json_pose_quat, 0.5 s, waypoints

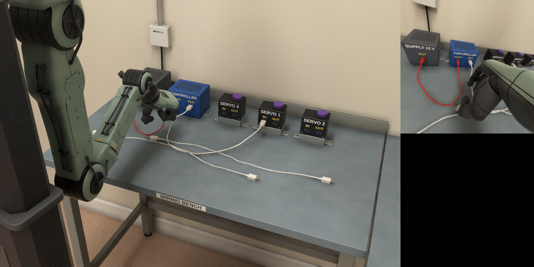R 541 109 71, 8 32 -94, 94 -34 -3, 18, tips 22 30 129, 23 82 131, 8 52 89, -13 48 80. Base. Camera -501 -726 861, 71 45 -54, 53 -85 0
{"arm": {"position": [0.541, 0.109, 0.071], "rotation": [0.109, -0.809, -0.563, -0.128], "gripper": 0.018, "thumb": [0.022, 0.030, 0.129], "index": [0.023, 0.082, 0.131], "middle": [0.008, 0.052, 0.089], "ring": [-0.013, 0.048, 0.080]}, "base": [0.000, 0.000, 0.000]}

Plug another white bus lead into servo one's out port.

{"arm": {"position": [0.450, 0.270, 0.031], "rotation": [0.156, -0.605, -0.776, -0.080], "ring": [-0.013, 0.048, 0.079]}}
